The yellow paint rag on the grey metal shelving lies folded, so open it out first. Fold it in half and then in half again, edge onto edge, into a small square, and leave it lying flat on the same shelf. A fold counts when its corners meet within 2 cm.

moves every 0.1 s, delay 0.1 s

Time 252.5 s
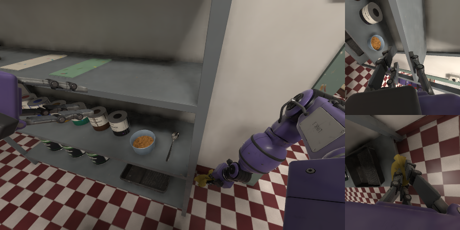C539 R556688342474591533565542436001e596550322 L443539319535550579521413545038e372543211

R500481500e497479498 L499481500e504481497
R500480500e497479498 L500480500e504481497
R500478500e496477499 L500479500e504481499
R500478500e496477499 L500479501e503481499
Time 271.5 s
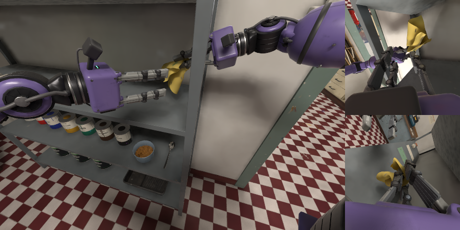C539 R509532364408534517485428568001e621507291 L489535338579514560442488580043e379525243

L500503509522501510500
L498504509521499511500
L497503509521498510500e502500504
L497503508520498510500e501505503
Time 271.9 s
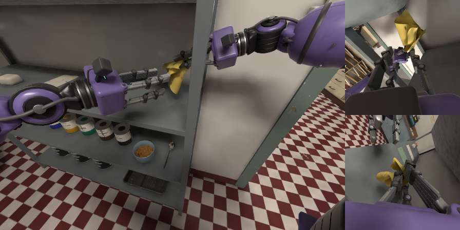C539 R509532364408534517485428567001e621507291 L489536342577505563446454570043e380525245

L496505509518497511500e502503504
L496503509517497511500e502501504
L496506508515497510500e502502504
L495504508514496509500e502498503
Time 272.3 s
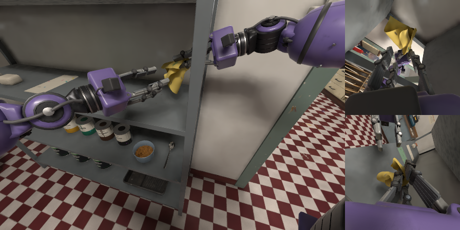C539 R509532364408534517485428568001e621507291 L487538345574501567453430553043e381526246

L495504507513496509500e502499503
L496504506511497508500e501501502
L496505506509497507500e501501502
L496503505508497506500e501500502
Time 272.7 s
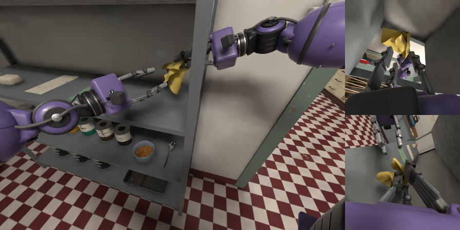C539 R509533365408534517485428567001e621507291 L485540348571497571460416537043e381527247

L496504504506497505500e501500502
L497502503505498505500e501499501
L498501503504498504500
hold
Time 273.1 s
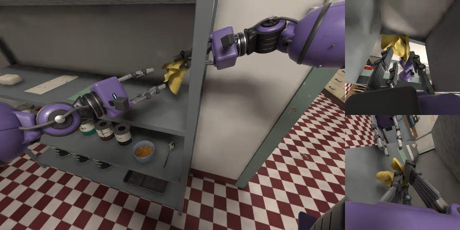C539 R509533365408534517485428567001e621507291 L484542350568496573465411528043e382527248

hold
L500500500501500500500
hold
L500500500500500500500
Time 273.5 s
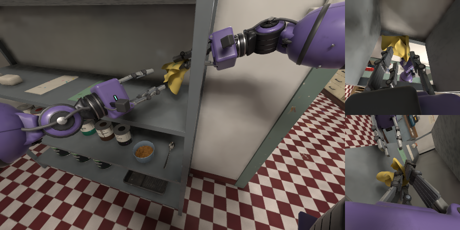C539 R509533365408534517485428567001e621507291 L484542350568496573465410527043e382527248

hold
hold
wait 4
L504499501503502497508
L508499503506504494516
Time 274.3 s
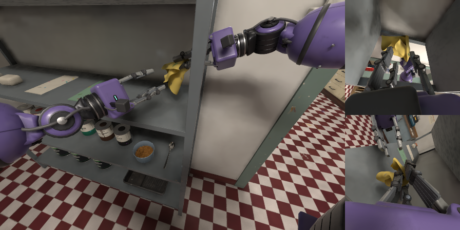C539 R509533365408534517485428567001e621507291 L484542350568495573465410527044e382530249

L509501504508505492500
L508500504508504491520
L508500505507503493500e510537507
L510499506505503495500e510520510
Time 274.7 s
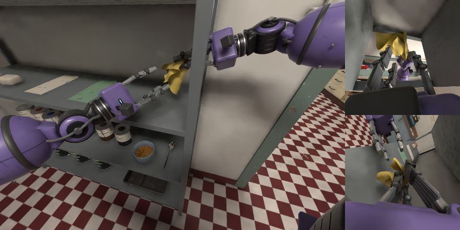C539 R509533365408535517485428567001e622507291 L488541352571479567456412520063e385551251

L510500508502501497500e509510511
L510500510501500499500e509506512
L510500511
L508499511500500500490
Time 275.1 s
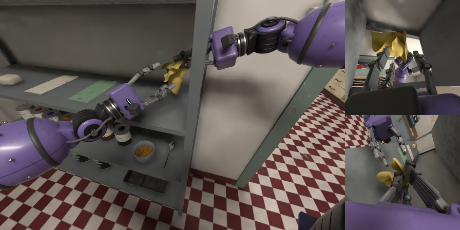C539 R509532364408534517485428568001e621507291 L492541356572475565454413517063e389553256

L506498510
L505498511500500500481
L504498511
L502498511500500500471
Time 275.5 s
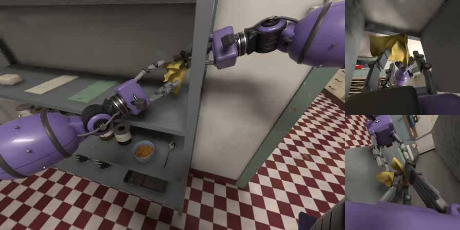C539 R509532364408534517485428567001e621507291 L495540361572474565454413517063e392552261

L501498511
L501498510500500500481
L501499509
L501500508499499500490
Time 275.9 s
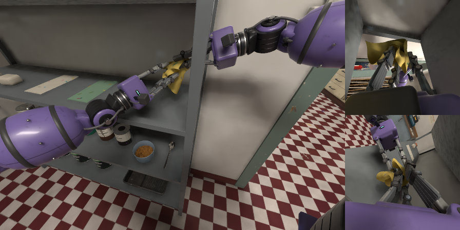C539 R509532364408534517485428567001e621507291 L496539365572474564454413517024e394549264

L500502506499499500490
L500502504500500500500
L501501502
hold
